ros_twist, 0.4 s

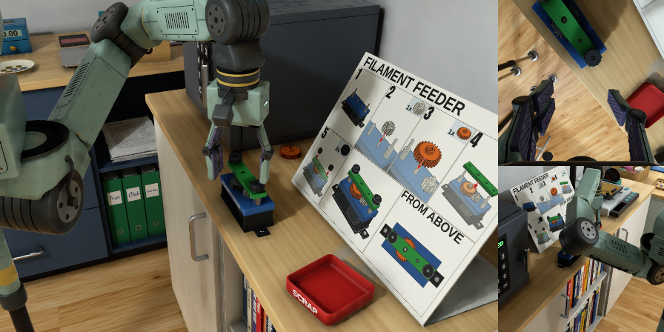R 544 -66 1003, 0 0 -100, 82 -58 0, 71. Base. Camera 343 -724 1405, 27 82 -50, 95 -31 0

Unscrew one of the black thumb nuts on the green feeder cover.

twist: {linear: {x: 0.043, y: 0.029, z: -0.005}, angular: {x: 0.00, y: 0.01, z: 0.65}}
gripper: {position: 0.057}
cmd_vel: {linear: {x: 0.000, y: 0.000}, angular: {z: 0.000}}
